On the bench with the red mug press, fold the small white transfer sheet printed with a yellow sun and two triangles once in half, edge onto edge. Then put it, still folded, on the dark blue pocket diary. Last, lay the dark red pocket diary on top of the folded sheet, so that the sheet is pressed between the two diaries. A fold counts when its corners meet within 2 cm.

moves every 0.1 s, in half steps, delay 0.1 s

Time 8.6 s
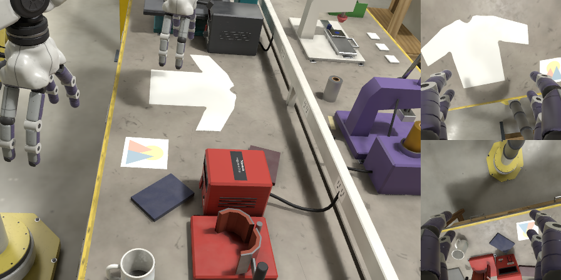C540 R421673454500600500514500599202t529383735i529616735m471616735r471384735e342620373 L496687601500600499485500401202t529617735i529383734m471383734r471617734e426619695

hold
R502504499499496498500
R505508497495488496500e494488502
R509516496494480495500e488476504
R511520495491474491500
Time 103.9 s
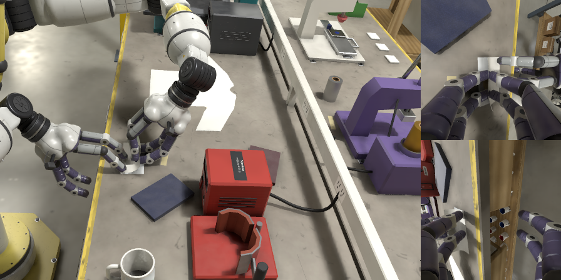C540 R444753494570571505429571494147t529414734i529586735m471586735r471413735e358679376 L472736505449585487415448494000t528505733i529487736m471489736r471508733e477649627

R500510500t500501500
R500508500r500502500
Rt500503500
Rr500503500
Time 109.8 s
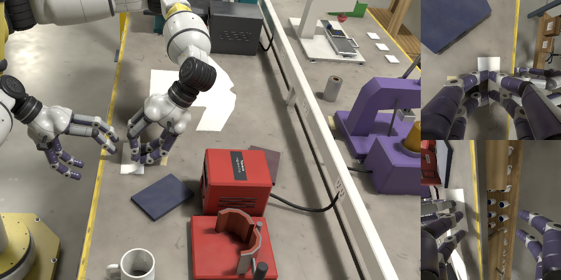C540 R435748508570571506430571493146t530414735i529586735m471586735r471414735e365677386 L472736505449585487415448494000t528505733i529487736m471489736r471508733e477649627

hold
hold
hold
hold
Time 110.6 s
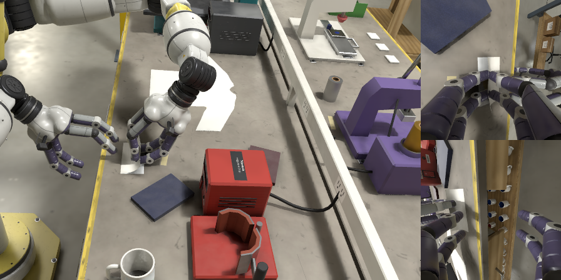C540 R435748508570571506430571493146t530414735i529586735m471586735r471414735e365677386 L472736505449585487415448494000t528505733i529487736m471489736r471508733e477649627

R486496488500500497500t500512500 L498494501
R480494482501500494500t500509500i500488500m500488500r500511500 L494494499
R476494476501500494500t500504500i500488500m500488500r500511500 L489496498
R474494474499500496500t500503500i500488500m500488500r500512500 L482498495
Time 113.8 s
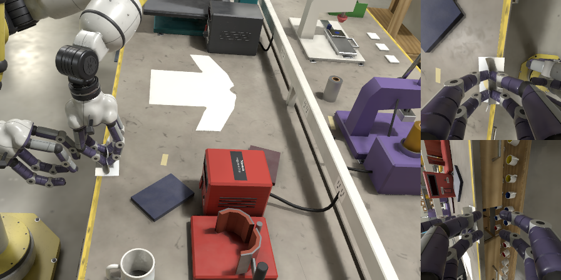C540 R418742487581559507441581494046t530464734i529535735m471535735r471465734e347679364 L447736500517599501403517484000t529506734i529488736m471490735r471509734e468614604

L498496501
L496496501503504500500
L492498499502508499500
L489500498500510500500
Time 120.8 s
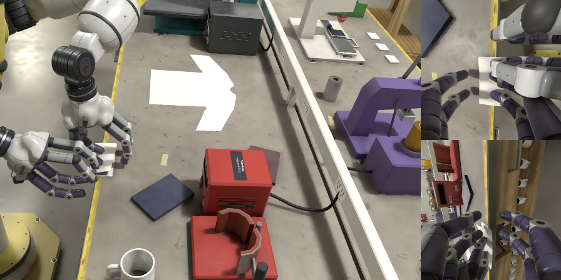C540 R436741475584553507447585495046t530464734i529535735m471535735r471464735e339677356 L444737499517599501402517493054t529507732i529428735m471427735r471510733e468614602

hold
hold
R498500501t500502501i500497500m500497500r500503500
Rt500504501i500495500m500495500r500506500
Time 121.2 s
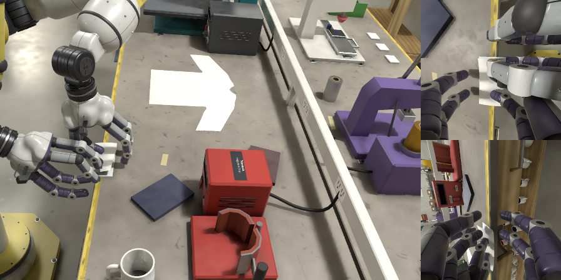C540 R438741475584553507447585495046t530464734i529535735m471535735r471464735e339677356 L445737499517599501402517493054t529507732i529428735m471427735r471510733e468614602

Rt500505500i500494500m500494500
Rt500506500i500494500m500494500r500506500
Rt500506500i500494500m500494500r500506500
Rt500506500i500494500m500494500r500506500
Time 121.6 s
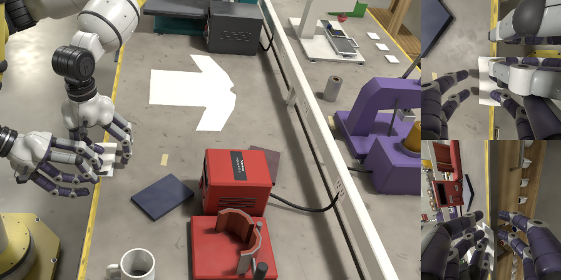C540 R438741476584553507447585495032t530471735i529529735m471529735r471471735e339677356 L445737499517599501402517493054t529507732i529428735m471427735r471510733e468614602

Rt500506500i500494500m500494500r500506500
Rt500506500i500494500m500494500r500506500
Rt500506500i500494500m500494500r500506500
Rt500506500i500494500m500494500r500506500
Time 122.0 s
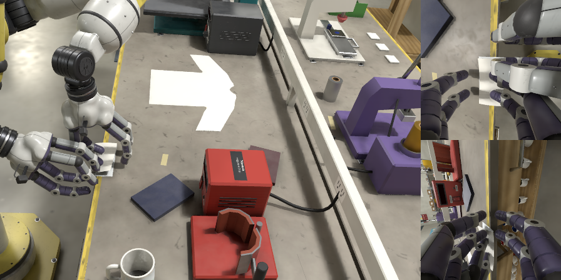C540 R438741476584553507447585495019t530478735i529522735m471522735r471477735e339677356 L445737499517599501402517493054t529507732i529428735m471427735r471510733e468614602

Rt500506500i500494500m500494500r500506500
Rt500506500i500494500m500494500r500506500
Rt500506500i500494500m500494500r500506500
Rt500506500i500494500m500494500r500506500
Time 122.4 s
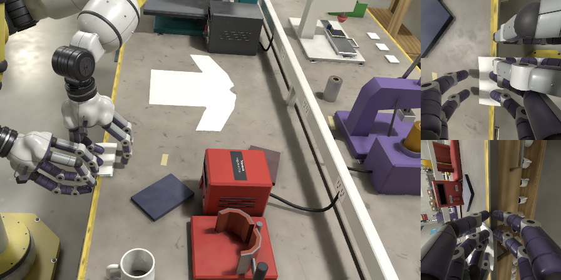C540 R438741476584553507447585495002t530486735i529514735m471514735r471485735e339677356 L445737499517599501402517493054t529507732i529428735m471427735r471510733e468614602

Rt500506499i500494499m500494499r500507499
Rt500506499i500493499m500492498r500504498
Rt500503498i500496498m500494497r500507497
Rt500510496i500486494m500485494r500516493
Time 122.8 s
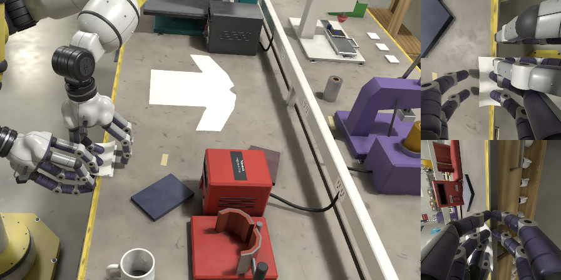C540 R438740476585553507447585495000t530490736i529512736m471512736r471485736e339677356 L445737499517599501402517493054t529507732i529428735m471427735r471510733e468614602

Rt500518491i500474487m500474487r500529487
Rt500526487i500464480m500463480r500540479
Rt500525487i500463480m500463480
hold
L500502500
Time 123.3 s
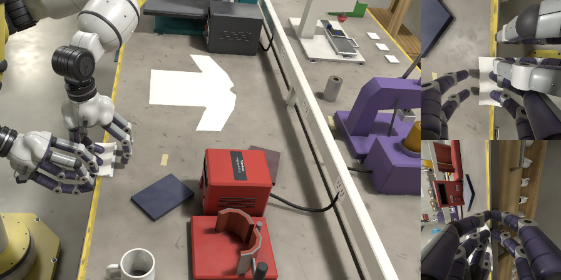C540 R438740476585552507448585496000t530492735i529511735m471511735r471486736e339677356 L445737499517599501402517493054t529507732i529428735m471427735r471509732e468614602

hold
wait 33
R500502500 L500496500
L500492500
R500502500 L501490502
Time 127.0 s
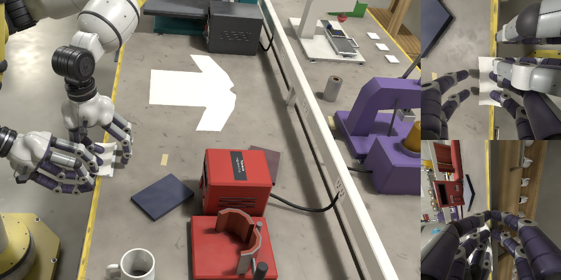C540 R438740476585552507448585496000t530492735i529511735m471510735r471486736e339677356 L444736499517599501402517493054t529507732i529428735m471427735r471509732e468614603

L501488502
R502502499 L502488503
L503486505
L505488504
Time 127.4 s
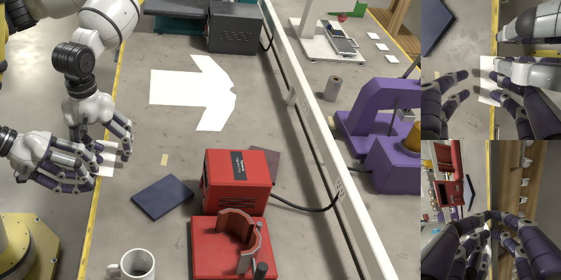C540 R438740476585552507448585496000t530492735i529511735m471510735r471486736e339677356 L445734500517599501402517493054t529507732i529428735m471427735r471510732e468613604

R500504500 L505488504
L505492504
L504494502
hold
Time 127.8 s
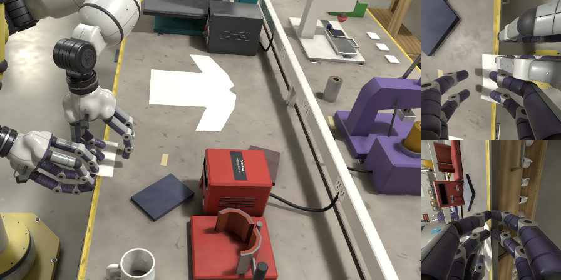C540 R438740476585553507448585495000t530492735i529511735m471510735r471486736e339677356 L446732501517599501402517493054t529507732i529428735m471427735r471510732e467613606

hold
hold
hold
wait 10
L504494502
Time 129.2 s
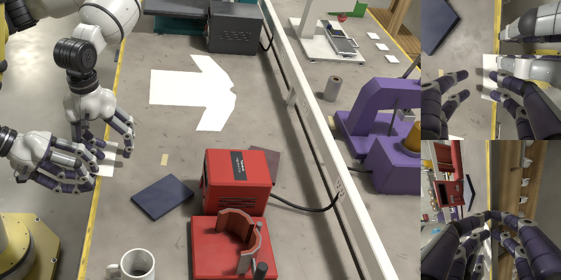C540 R438740476585553507448585495000t530492735i529511735m471510735r471486736e339677356 L446731501517599501402517493054t529507732i529428735m471427735r471510732e467613606

L506488505
L510480508
L514478510e494488519
L518476512
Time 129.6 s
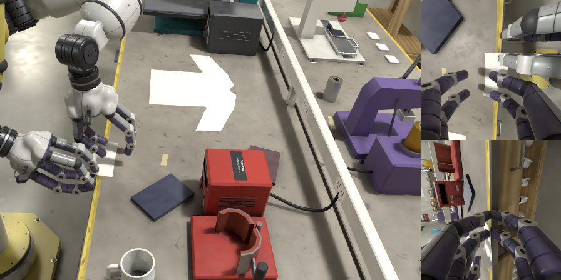C540 R438740476585552507448585495000t530492735i529511735m471510735r471486736e339677356 L447728502517599501402517493054t529507732i529428735m471427735r471510732e467612608

L520476515
L520478515
L519482513
L513488508
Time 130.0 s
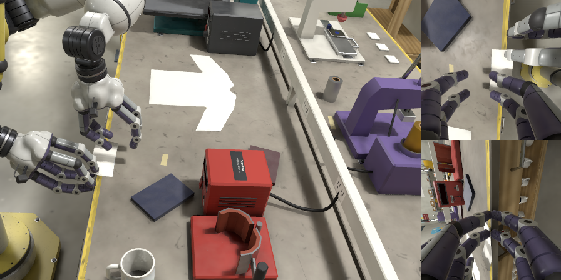C540 R438740475585552507448585495000t530492735i529511735m471510735r471486736e339677356 L452723505517599501402517493054t529507732i529428735m471427735r471510732e466611615

hold
hold
hold
hold
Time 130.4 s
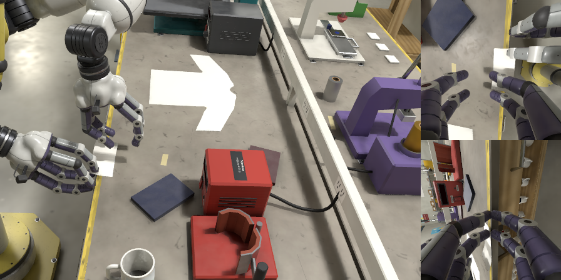C540 R438740475585553507448585496000t530492735i529511735m471510735r471486736e339677356 L453722506517599501402517493054t529507732i529428735m471427735r471510732e466611616

hold
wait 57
L507490510500502500500t500527502i500530500m500530500r500533502
L516478523t500547503i500518500m500518500r500544502
L524464534500502503500t500553502i500500499m500500499r500550501
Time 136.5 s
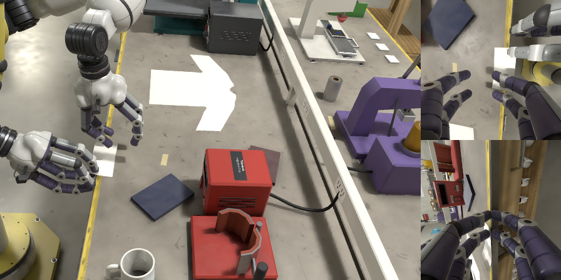C540 R438740475585553508448585496000t530492735i529511735m471510735r471486736e339677356 L454721507517599501402517493055t529523734i529442735m471442735r471526734e466611616

R500502500 L530460543500504503500t500538501i500475499m500475499r500543500e489498561
R502496499 L534456545501504502500t500532500i500472500m500472500r500533500
R502488499e505480504 L535454546501504502500
R503482498 L539466548t500511499
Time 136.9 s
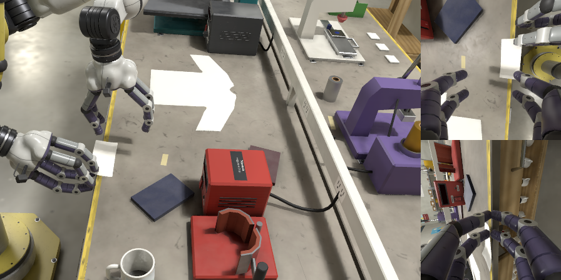C540 R438739475585553507448585495000t530492735i529511735m471510735r471486736e339677356 L460712516515599499401515496131t529578735i529421735m471421735r471579735e464611630

R506476498 L547476550503502500500e490512556
R508470497 L550480550
R508472494498502501500 L549478549502502499500
R511476492500506503500 L548480552502502499500
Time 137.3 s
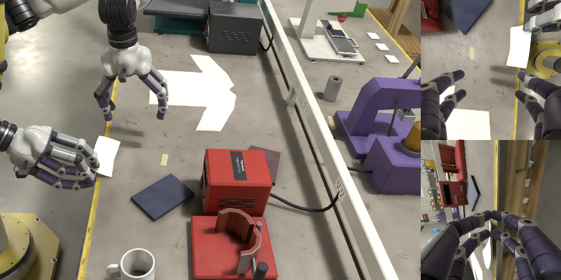C540 R439734475584553507447585495000t530492735i529511735m471511735r471486736e339672356 L469707526514599499401514499141t529584735i529417735m471417735r471583735e462615643

R516478491500508503500 L550480550502502499500e489512544
R518478487500508500500 L550480550504502499500
R518480487500508500500 L546480548504502499500
R514488488e509484509 L538486540
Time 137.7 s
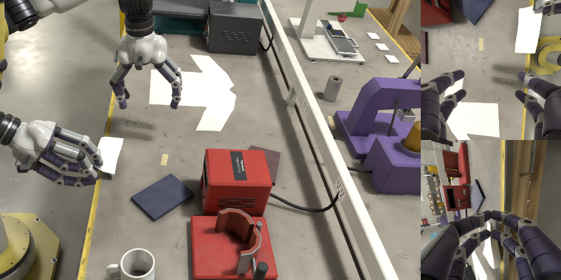C540 R442729473584554503446584498000t530492735i529511735m471511735r471486736e340668357 L479702537513599499401513501141t529584735i529417735m471417735r471583735e459619654

R510490493500504500500 L527490528502500499500e489504520
R505492497 L514494512
hold
L503496498
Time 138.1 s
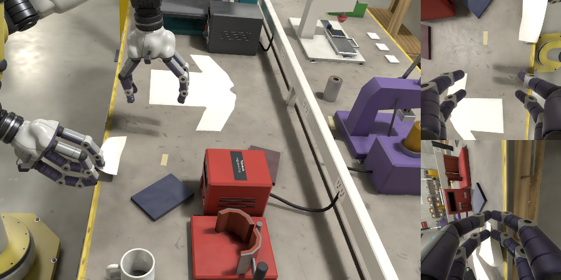C540 R444728471584555501445584499000t530492735i529511735m471511735r471486736e341667358 L484701542512599499401513502141t529584735i529417735m471417735r471583735e458622660

hold
hold
hold
L500502500
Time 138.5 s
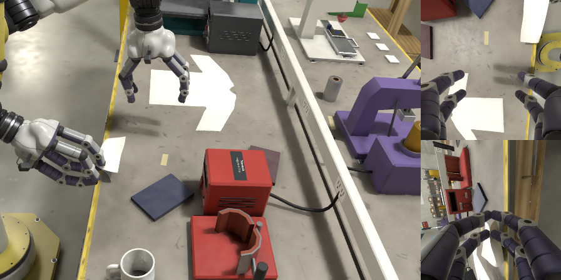C540 R444727471584554501446584499000t530492735i529511735m471511735r471486736e341667358 L484700542513599500401513502141t529584735i529417735m471417735r471583735e458621659

R500500500
hold
R500502500 L502502499
hold
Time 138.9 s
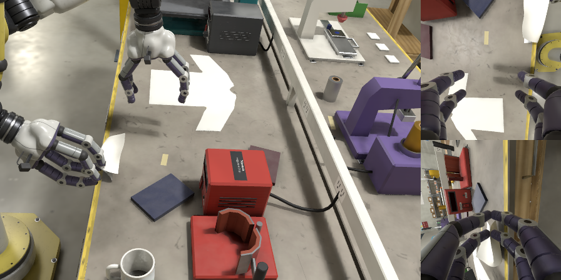C540 R444728471584554501446584499000t530492735i529511735m471510735r471486736e341667358 L484701542513599500401513502141t529584735i529417735m471417735r471583735e458621659

L500500500
hold
hold
hold
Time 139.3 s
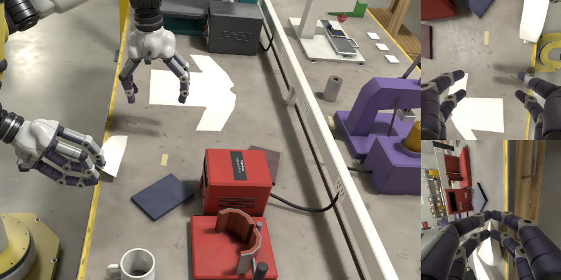C540 R444728471584554501446584499000t530492735i529511735m471510735r471486736e341667358 L484701542513599500401513502141t529584735i529417735m471417735r471583735e458621659

hold
hold
hold
hold
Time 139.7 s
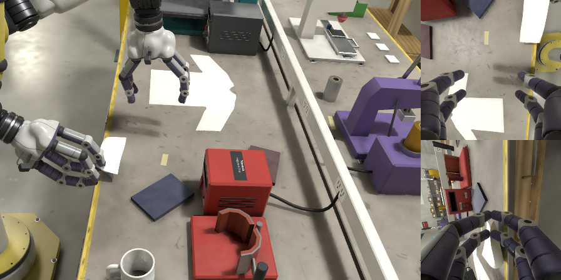C540 R444728471584554501446584499000t530492735i529511735m471510735r471486736e341667358 L484701542513599500401513502141t529584735i529417735m471417735r471583735e458622659

hold
hold
hold
hold
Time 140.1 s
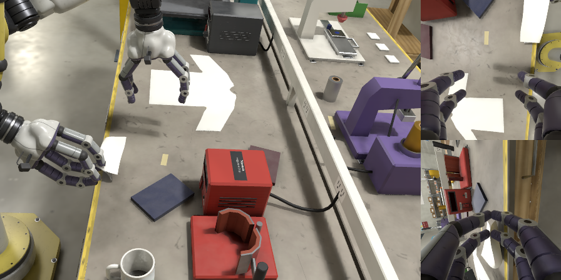C540 R444728471584554501446584499000t530492735i529511735m471510735r471486736e341667358 L484701542513599500401513502141t529584735i529417735m471417735r471583735e458622659

hold
hold
hold
hold
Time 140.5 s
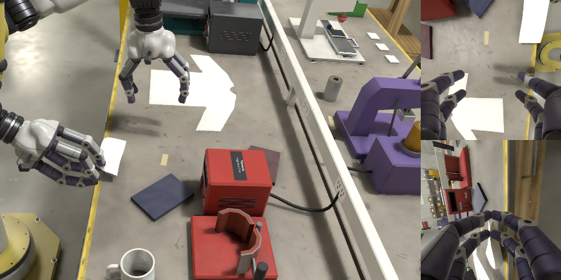C540 R444728471584554501446584499000t530492735i529511735m471510735r471486736e341667358 L484701542513599500401513502141t529584735i529417735m471417735r471583735e458622659

hold
hold
hold
hold
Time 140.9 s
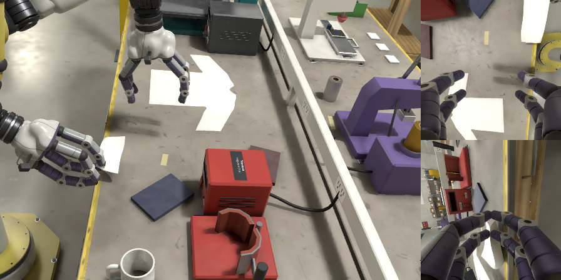C540 R444728471584554501446584499000t530492735i529511735m471510735r471486736e341667358 L484701542513599500401513502141t529584735i529417735m471417735r471583735e458622659

hold
hold
hold
hold
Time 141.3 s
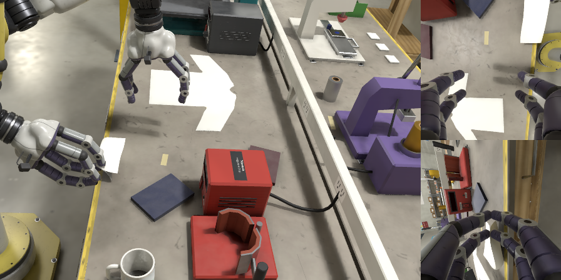C540 R444728471584554501446584499000t530492735i529511735m471510735r471486736e341667358 L484701542513599500401513502141t529584735i529417735m471417735r471583735e458622659

hold
hold
hold
hold
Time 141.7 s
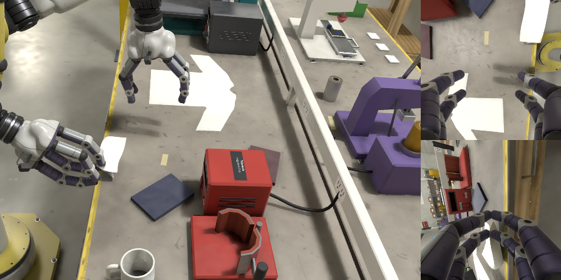C540 R444728471584554501446584499000t530492735i529511735m471510735r471486736e341667358 L484701542513599500401513502141t529584735i529417735m471417735r471583735e458622659

hold
hold
hold
hold
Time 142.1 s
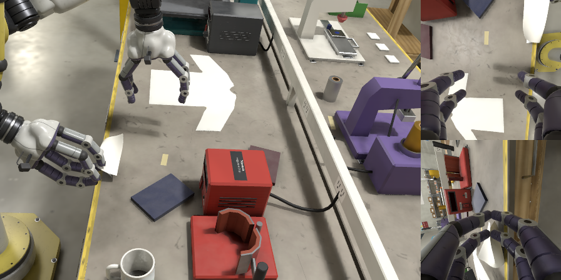C540 R444728471584554501446584499000t530492735i529511735m471510735r471486736e341667358 L484701542513599500401513502141t529584735i529417735m471417735r471583735e458622659

hold
hold
hold
hold
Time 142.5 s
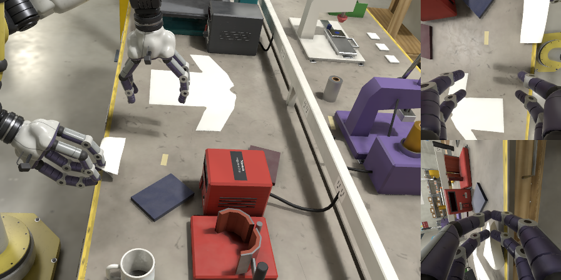C540 R444728471584554501446584499000t530492735i529511735m471510735r471486736e341667358 L484701542513599500401513502141t529584735i529417735m471417735r471583735e458622659

hold
R508496497500506500500
R514490495500512500500
R521486492500518500500e536488534
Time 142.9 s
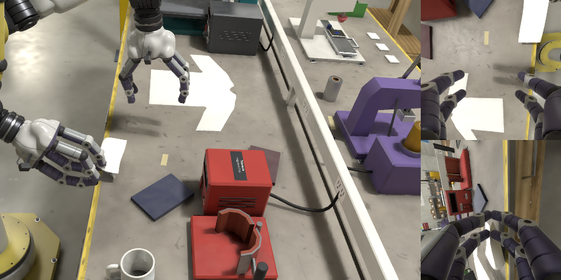C540 R445727471584554499446584501000t530492735i529511735m471510735r471486736e342667359 L484701542513599500401513502141t529584735i529417735m471417735r471583735e458622659

R528484488499524498500 Le498502501
R531482485498526497500e544490545
R528490485497526500500 Le497512502
R534478486499526498500
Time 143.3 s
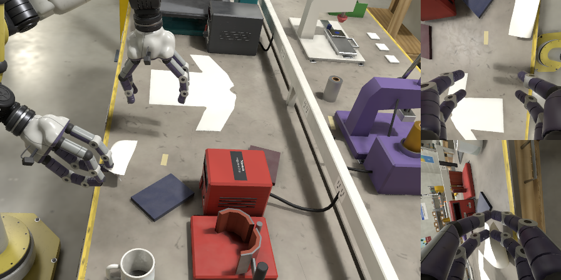C540 R451725467583554485447584509000t530492735i529511735m471510735r471486736e349666365 L484701542513599500401513502141t529584735i529417735m471417735r471583735e458622659

R531476488499526498500
R527496486497526500500
R536498485497526500500
R534498486499524498500e536482548
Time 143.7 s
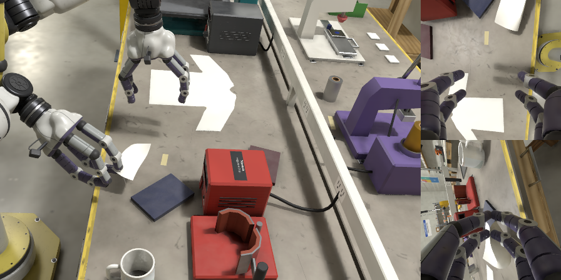C540 R458721463578554469450584519000t530492735i529511735m471510735r471486736e359664377 L484701542513599500401513502141t529584735i529417735m471417735r471583735e458621659

R534496486499524498500e535456554 Le500502503
R536496485499524498500e532442556
R533506484498524501500r500540479e530452557
R536496482499524498500e527444556
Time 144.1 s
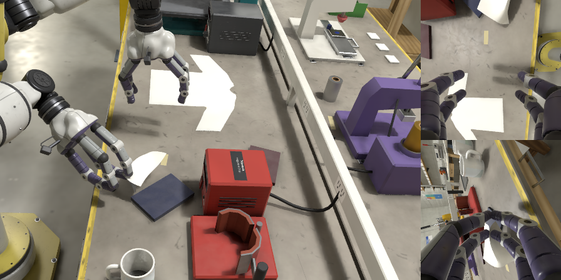C540 R466721459572553455455585527000t530492735i529511735m471510734r471486736e366654388 L484701542513599500401513502141t529584735i529417735m471417735r471583735e458621659

R533500481500524500500e523454554
R541504478501522502500
R546508472501520502500e518502536
R538506474500516500500
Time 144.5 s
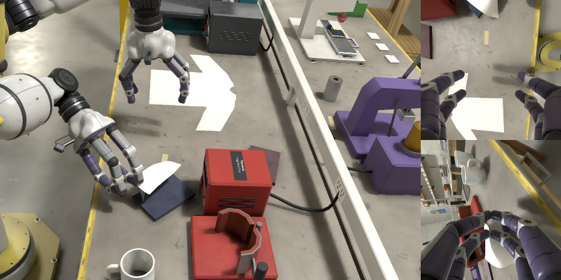C540 R474722454563553443460585535000t530492735i529511735m471510734r471486736e370649398 L484701542513599500401513502141t529584735i529417735m471417735r471583735e458622659

R525504483500510500500
R513512491
R505520497
R498522504503500500500
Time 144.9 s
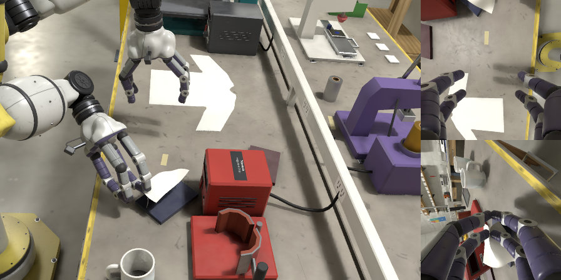C540 R477724451560553440461584537000t530492735i529511735m471510734r471485736e372651401 L484701542513599500401513502141t529584735i529417735m471417735r471583735e458622659

R493520507505500504500
R491522509507498507500
R491522509506498508500
R493518507507500510500
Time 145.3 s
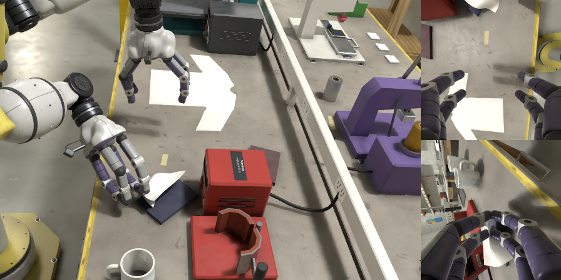C540 R475728453558558443458581540000t530492735i529511735m471510734r471486736e372654400 L484701542513599500401513502141t529584735i529417735m471417735r471583735e458622659

R494514509510500510500
R495512506510500510500
R493512505510500510500
R496508505510500508500
